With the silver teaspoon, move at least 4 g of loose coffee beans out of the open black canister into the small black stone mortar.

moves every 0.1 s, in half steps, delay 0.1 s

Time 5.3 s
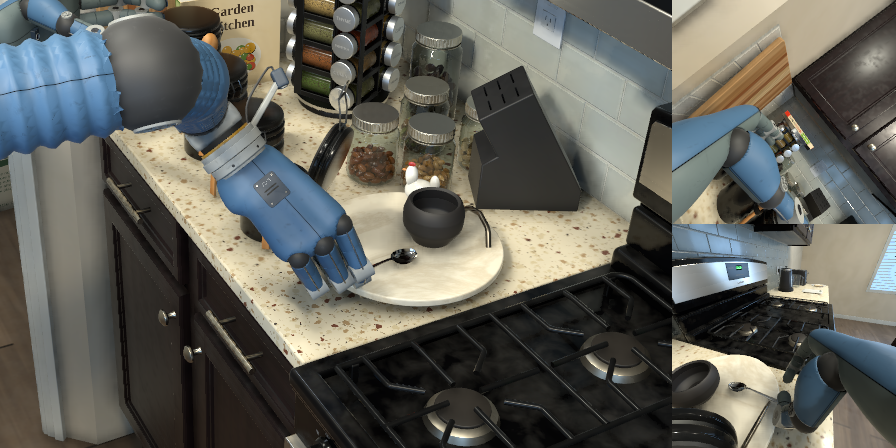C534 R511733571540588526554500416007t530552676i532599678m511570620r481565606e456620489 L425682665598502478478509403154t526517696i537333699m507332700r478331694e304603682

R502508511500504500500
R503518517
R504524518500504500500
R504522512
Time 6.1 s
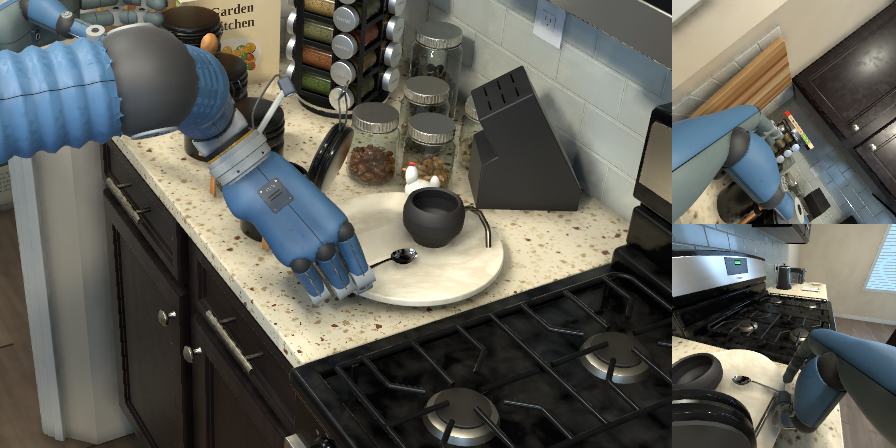C534 R512738574540588524552500415007t530552676i532599678m511570620r481565606e454625494 L425682665598502478478509403154t526517696i537333699m507332700r478331694e304603682

hold
hold
hold
R498502496
R498506496
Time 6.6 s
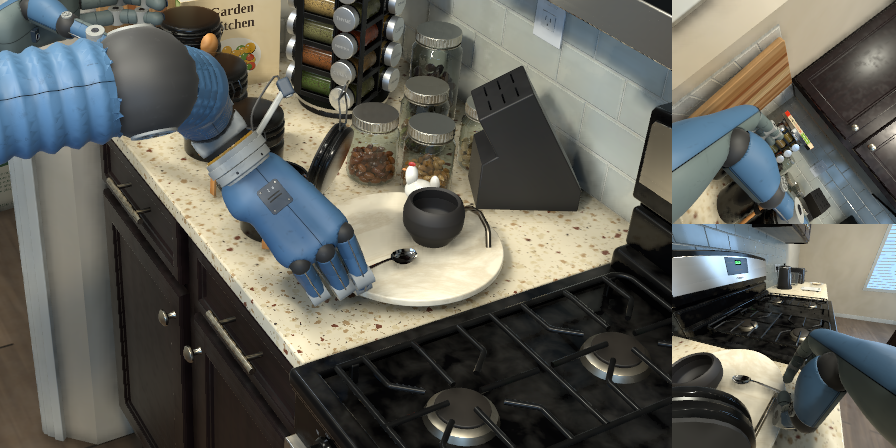C534 R512738574540588524552500415007t530552676i532599678m511570620r481565606e454625494 L425682666598502478478509403154t526517696i537333699m507332700r478331694e304603682

R498510496
R500510497
R500510497
R500510497
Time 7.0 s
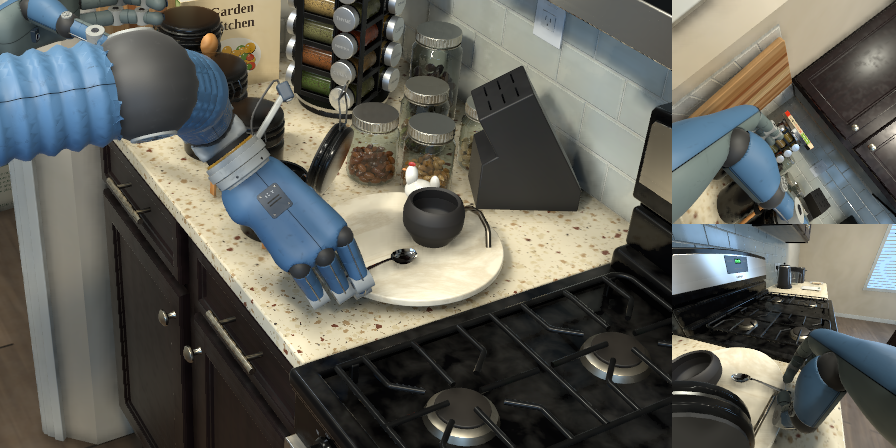C534 R512740574540588525552500415007t530552676i532599678m511570620r481565606e454626495 L425682665598502478478509403154t526517696i537333699m507332700r478331694e304603682

R498496496
hold
Rt499498501
hold
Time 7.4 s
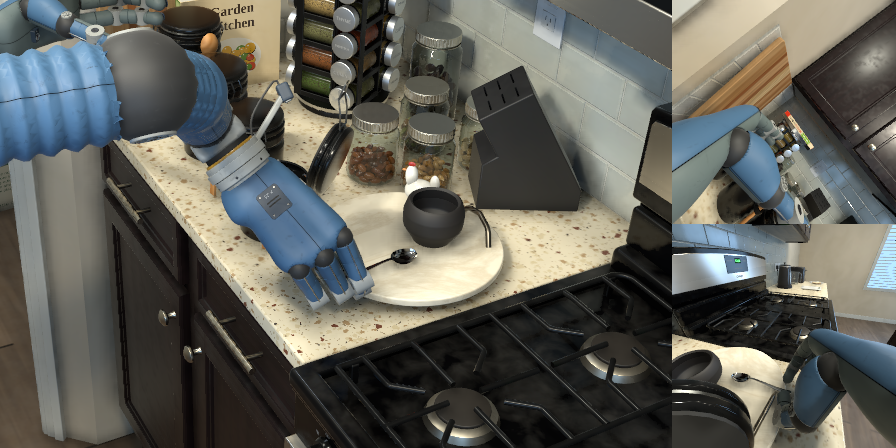C534 R512740574540588525552500415007t530552676i532599678m511570620r481565606e454626495 L425682665598502478478509403154t526517696i537333699m507332700r478331694e304603682

hold
hold
R500496497t500505500i501495500
hold
Rt500505500
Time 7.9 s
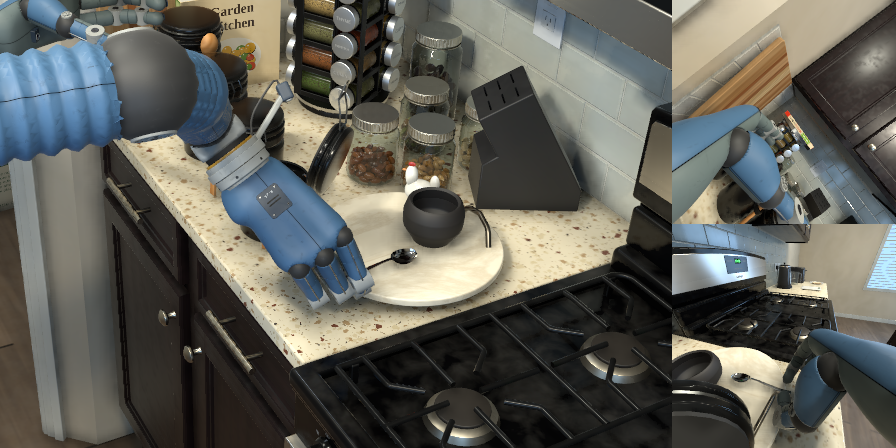C534 R512740574540588524552500415003t529554676i533596678m511570620r481565606e454626495 L425682665598502478478509403154t526517696i537333699m507332700r478331694e304603682

Rt500503500i500495500
Rt500502500i500495500
Rt500502500i500495500
Rt500503500i501495500
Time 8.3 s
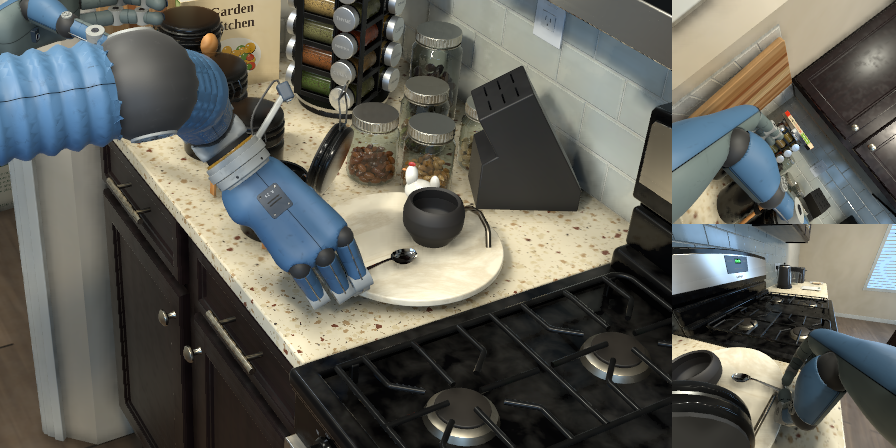C534 R512740574540588524552500415000t529557676i533590679m511570619r481565606e454626495 L425682665598502478478509403154t526517696i537333699m507332700r478331694e304603682

Rt500504500i501495500
Rt500504500i501495500
R498498496t500504500i500497500
R498500496t500500499i500499499
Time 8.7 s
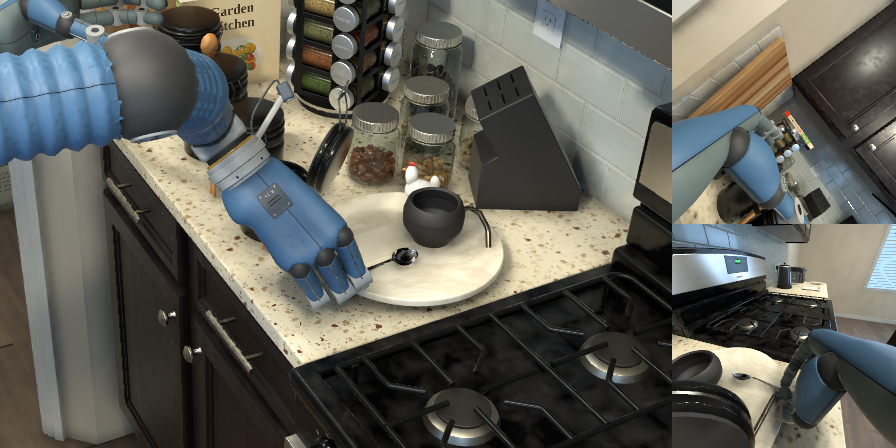C534 R512740574540588524552500415000t530561677i534586679m511570619r481565606e454626495 L425682665598502478478509403154t526517696i537333699m507332700r478331694e304603682

R498502496t500502498i500497498m500500497r500500497
Rt501504497i501495496m500499495r500500495
Ri501495497m500499495
R500500497m500500495r500500495
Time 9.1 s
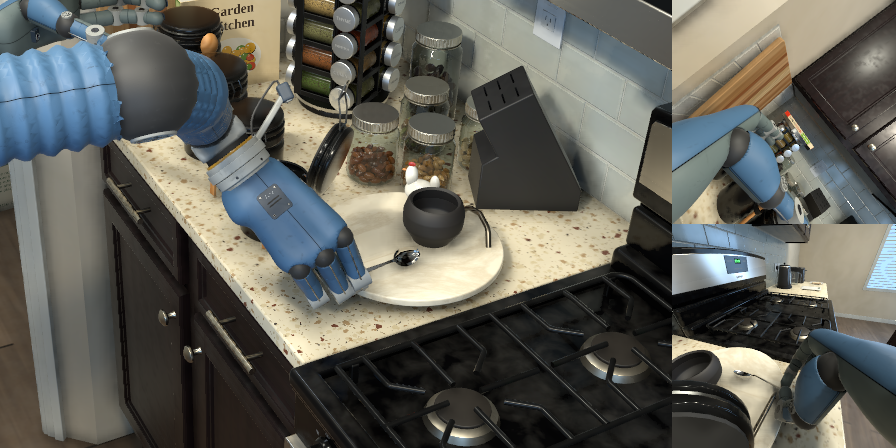C534 R512740574540588524552500415000t530561675i534586678m511569615r481565602e454626495 L425682665598502478478509403154t526517696i537333699m507332700r478331694e304603682

Rm500500495r500500495
Rt500503500m500500495
Rm500500495r500501496
Rm500500495r500501496
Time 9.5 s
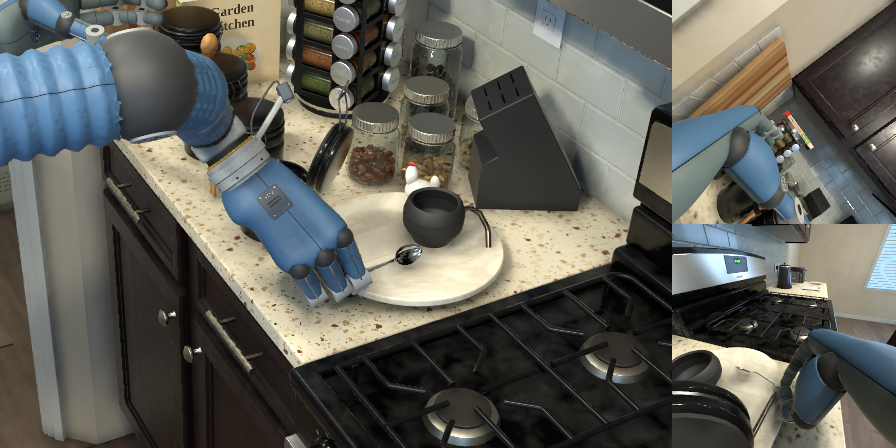C534 R512740574540588524552500415000t530562675i534586678m511570609r481565597e454626495 L425682665598502478478509403154t526517696i537333699m507332700r478331694e304603682

R500498497t499501500i500497499m500500495r500501496
R500496497m500501497r500502498
R498490496m500501500r500501500
R498482496
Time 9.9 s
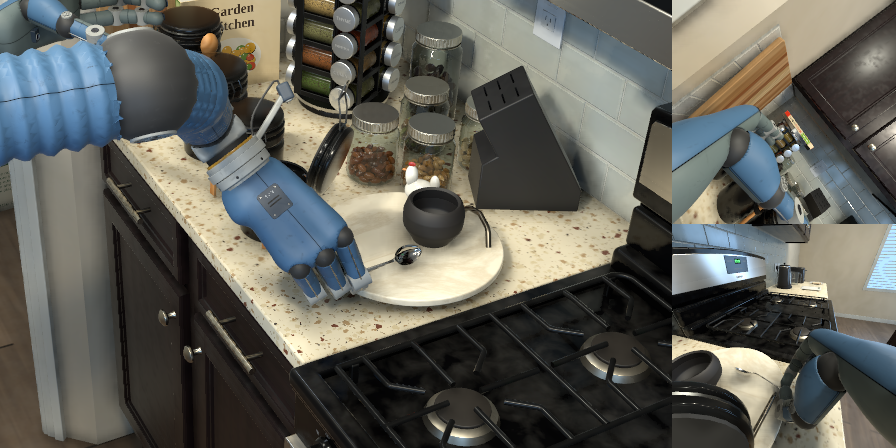C534 R512740574540588524552500415000t530562675i533585678m511570605r481567593e454626495 L425682666598502478478509403154t526517696i537333699m507332700r478331694e304603682

R495470494t500502500i501497499m500500502r500500501
R491460489m500501499r500501499
R490456486t500503499m500501498r500501498
R492462487i500497499m500501497
